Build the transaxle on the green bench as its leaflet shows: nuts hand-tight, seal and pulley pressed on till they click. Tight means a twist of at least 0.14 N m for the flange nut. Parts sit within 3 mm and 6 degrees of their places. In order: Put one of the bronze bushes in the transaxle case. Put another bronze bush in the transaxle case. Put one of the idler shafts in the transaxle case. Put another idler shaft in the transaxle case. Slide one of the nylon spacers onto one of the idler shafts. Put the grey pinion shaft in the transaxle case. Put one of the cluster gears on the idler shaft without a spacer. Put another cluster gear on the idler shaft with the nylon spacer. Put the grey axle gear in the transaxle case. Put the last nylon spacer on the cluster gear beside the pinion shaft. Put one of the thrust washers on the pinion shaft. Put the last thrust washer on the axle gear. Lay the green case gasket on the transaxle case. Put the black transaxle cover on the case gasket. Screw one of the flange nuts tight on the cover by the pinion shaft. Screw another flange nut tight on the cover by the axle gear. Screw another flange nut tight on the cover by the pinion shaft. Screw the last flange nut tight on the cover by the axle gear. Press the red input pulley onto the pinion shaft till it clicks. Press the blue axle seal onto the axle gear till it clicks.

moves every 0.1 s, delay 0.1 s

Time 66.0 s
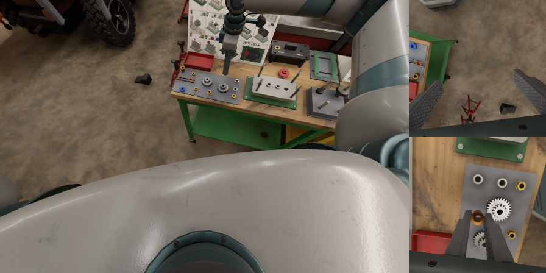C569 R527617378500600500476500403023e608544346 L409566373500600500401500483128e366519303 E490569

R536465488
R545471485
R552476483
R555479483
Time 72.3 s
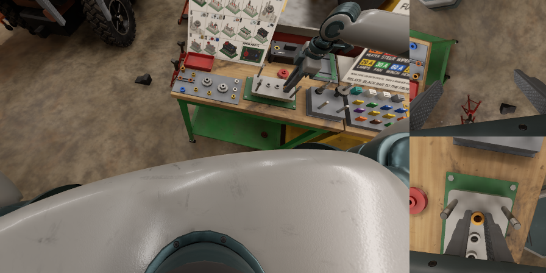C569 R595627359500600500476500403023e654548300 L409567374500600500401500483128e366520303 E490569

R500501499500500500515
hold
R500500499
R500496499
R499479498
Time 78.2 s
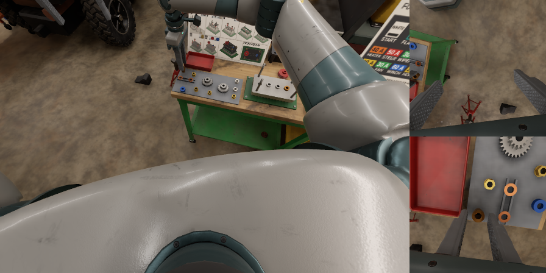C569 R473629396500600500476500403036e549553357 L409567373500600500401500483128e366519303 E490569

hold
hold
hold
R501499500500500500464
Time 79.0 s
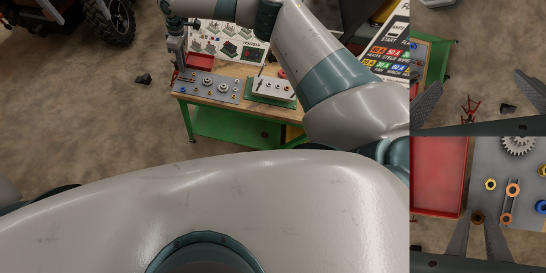C569 R473632396500600500476500403023e549554357 L409567373500600500401500483128e366519302 E490569

hold
R501477499
R503456500
R514446497e515469503 Le502500503
R527453491
R538462487
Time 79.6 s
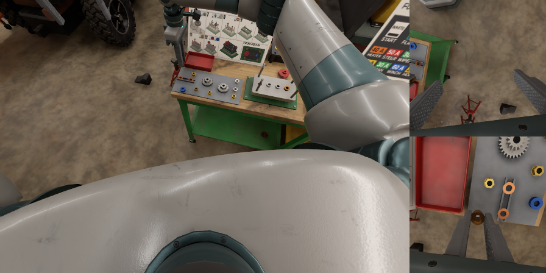C569 R474622396500600500476500403023e551549357 L409567373500600500401500483128e366519302 E490569

R543468485
R549475483
R555482481
R560487479e560492492
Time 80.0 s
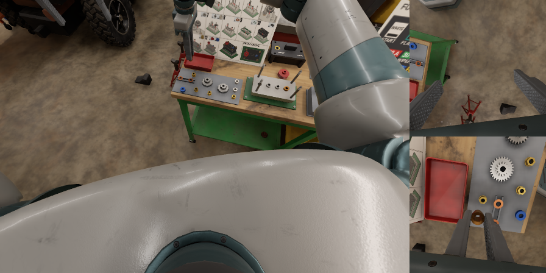C569 R489611391500600501476500403023e570542357 L409567373500600500401500483128e366519302 E490569

R562489478
R562490478
R561490479
R561490479
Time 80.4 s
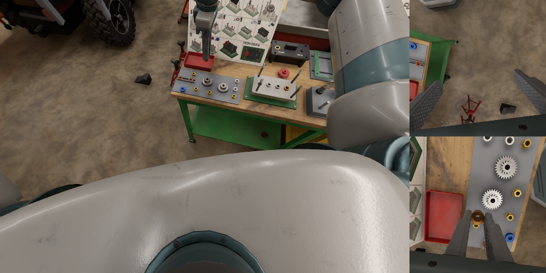C569 R505607385499600501476500403023e586539355 L409567373500600500401500483128e366519302 E490569

R562490479
R562490479e557496475
R562491479
R562491480
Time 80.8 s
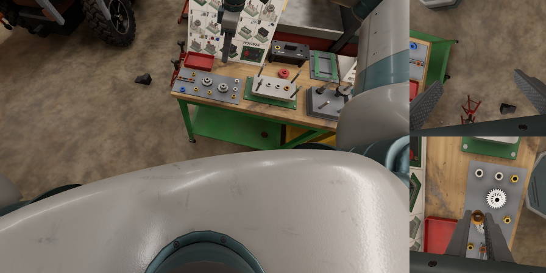C569 R525604379499600500476500403023e605539347 L409567373500600500401500483128e366519303 E490569

R561492480
R559494482
R556498483
R554502484
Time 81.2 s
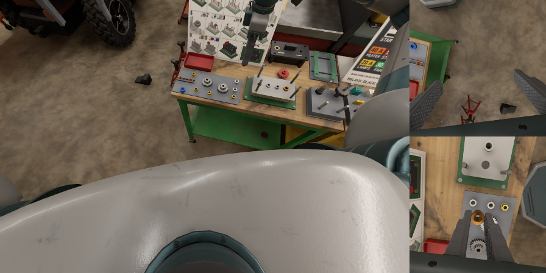C569 R545603373499600500476500403023e622539337 L409567373500600500401500483128e366520303 E490569

R551505484
R543512486e530505471
R531518489
R518516494
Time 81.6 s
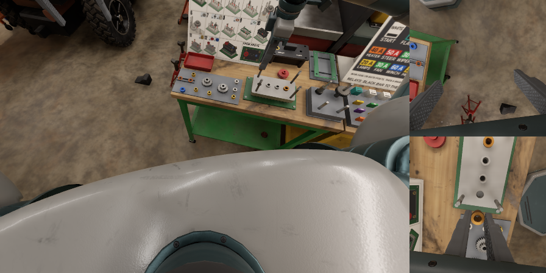C569 R561604368499600500476500403023e636540326 L409567373500600500401500483128e366520303 E490569

R508509497
hold
hold
hold
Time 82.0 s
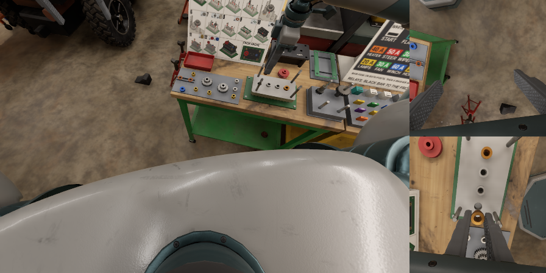C569 R566608367500600500476499403023e639541322 L409566373500600500401500483128e366519303 E490569

hold
hold
R498499499
hold
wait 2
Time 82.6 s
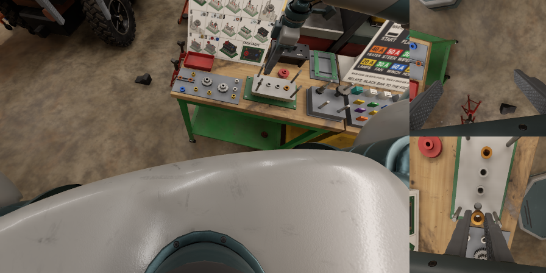C569 R566608367500600500476500403023e639541322 L409566373500600500401500483128e366519303 E490569

hold
R500511498
R500524498
R500534498
R499535498
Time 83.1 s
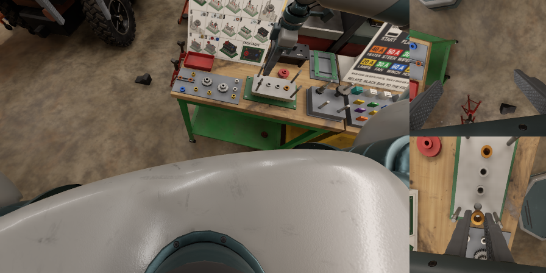C569 R566611367500600500476500403023e639542323 L409566373500600500401500483128e366519303 E490569

R499525499
hold
hold
hold
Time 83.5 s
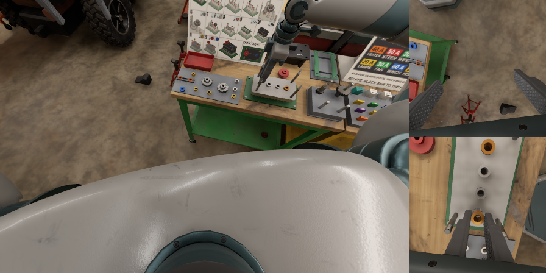C569 R566620366500600499476499403023e638546323 L409566373500600500401500483128e366519303 E490569

hold
R500502499
R500506499
R500508499
R499508499
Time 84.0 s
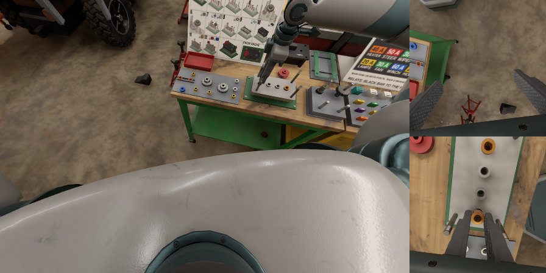C569 R566621366500600500476500403023e638547323 L409566373500600500401500483128e366519303 E490569

R499505499
hold
hold
hold
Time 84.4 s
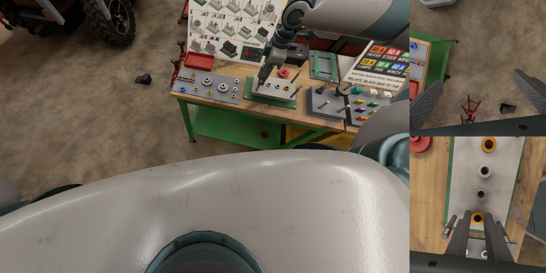C569 R566624366500600500476500403023e638548323 L409566373500600500401500483128e366519303 E490569

R500501499
R500503499
R500505499
R500505499
R500505498
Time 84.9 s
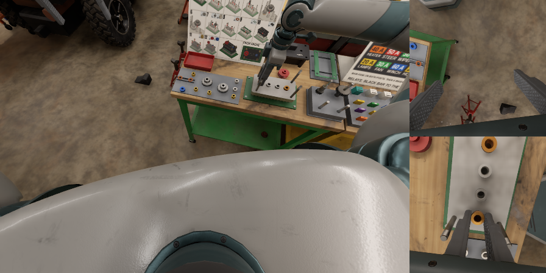C569 R566625366500600500476500403023e638548323 L409566373500600500401500483128e366519303 E490569

R500505498
hold
hold
hold
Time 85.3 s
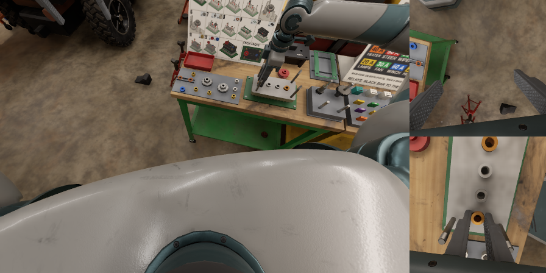C569 R566627366500600500476500403023e638549323 L409566373500600500401500483128e366519303 E490569

R500500499500500500514
R500499499500500500511
hold
R500495499
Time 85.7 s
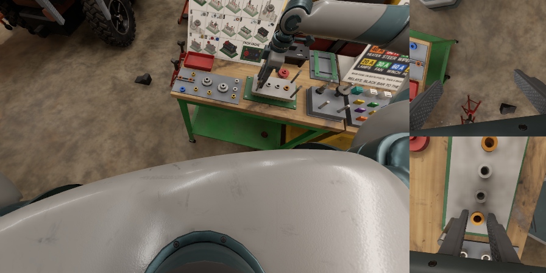C569 R566627366500600500476500403034e638549323 L409566373500600500401500483128e366519303 E490569

R499477499
R499456498e500480501
R502438497
R507433495
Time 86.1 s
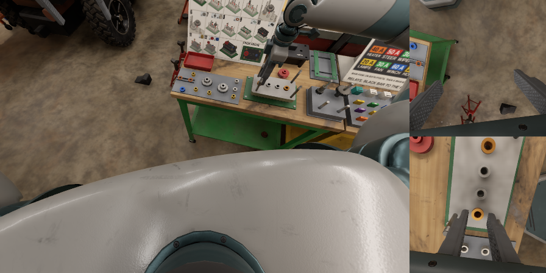C569 R565619366500600500476500403034e638548322 L409567373500600500401500483128e366520303 E490569

R507450496
R505472497
hold
hold
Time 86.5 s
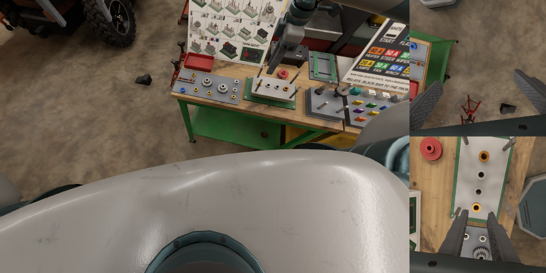C569 R568605365500600500476500403034e640541321 L409568374500600500401500483128e366520303 E490569

hold
hold
R518499491500500500492
R536499484
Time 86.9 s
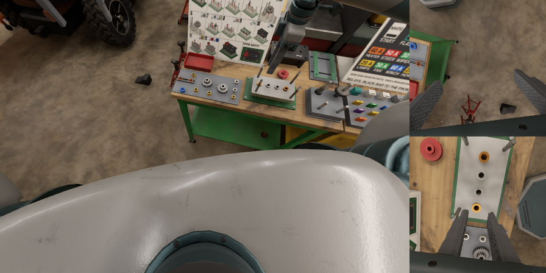C569 R568605365500600500476500403030e640541321 L409568373500600500401500483128e366520303 E490569

R552498478
R556498476
R557498475
R556498475
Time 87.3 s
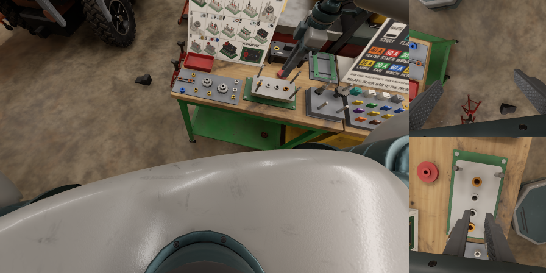C569 R583605359499600500476500403026e649542309 L409568373500600500401500483128e365520303 E490569

R555498475
R555498476
R552501475
R550504473
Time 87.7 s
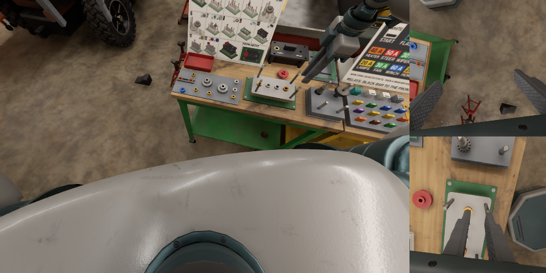C569 R604605350499600500476500403026e660544286 L409568374500600500401500483128e365520303 E490569

R547507471
R546508470e512507450
R545508470
R543510471
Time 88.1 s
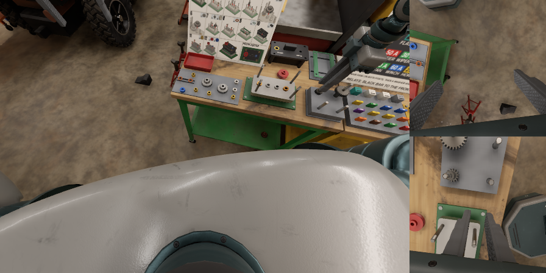C569 R617607343499600500476500403026e663544273 L409567374500600500401500483128e365520303 E490569

R534518478e505506464 Le502501503
R524526484
R513522492
R506513496
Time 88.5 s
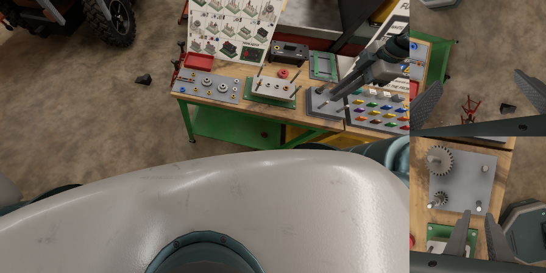C569 R628614336499600500476500403026e665547259 L409567374500600500401500483128e366520304 E490569

hold
hold
hold
R499499499
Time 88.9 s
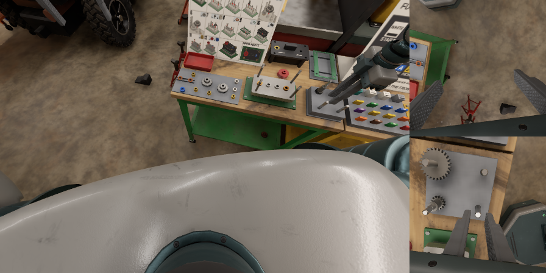C569 R629615335499600500476500403026e666547258 L409567374500600500401500483128e366520303 E490569

R499504499
R498513499
R498521499
R498526499
